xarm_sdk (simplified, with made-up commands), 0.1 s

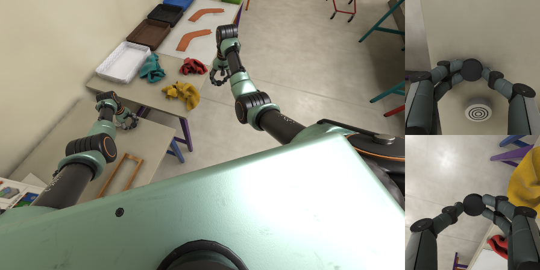R 643 -266 193, 0 0 -100, 26 97 0, 25, tips 0 -21 145, 12 22 146, -12 21 146. L 621 287 17, 0 -1 -100, -82 57 0, 25, tips 0 22 145, 12 -22 146, -12 -21 146. Base. Camera 113 -17 749, 40 -11 -91, -27 -96 0
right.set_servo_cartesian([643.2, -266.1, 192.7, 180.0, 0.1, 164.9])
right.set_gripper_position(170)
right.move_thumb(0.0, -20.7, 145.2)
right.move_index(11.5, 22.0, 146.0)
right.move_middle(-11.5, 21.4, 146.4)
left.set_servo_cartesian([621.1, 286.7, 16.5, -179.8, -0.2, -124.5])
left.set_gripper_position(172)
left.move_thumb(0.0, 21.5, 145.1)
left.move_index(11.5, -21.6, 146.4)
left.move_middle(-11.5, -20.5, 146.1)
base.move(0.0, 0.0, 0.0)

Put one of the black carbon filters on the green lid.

right.set_servo_cartesian([643.1, -266.1, 192.6, 180.0, 0.1, 164.9])
right.set_gripper_position(71)
right.move_thumb(0.0, -8.7, 141.1)
right.move_index(11.5, 13.5, 143.4)
right.move_middle(-11.5, 11.4, 143.4)
left.set_servo_cartesian([620.8, 286.4, 28.5, -179.8, -0.2, -124.5])
left.set_gripper_position(71)
left.move_thumb(0.0, 8.9, 140.7)
left.move_index(11.5, -11.1, 143.5)
left.move_middle(-11.5, -11.3, 143.4)
base.move(-0.1, 0.0, 0.0)
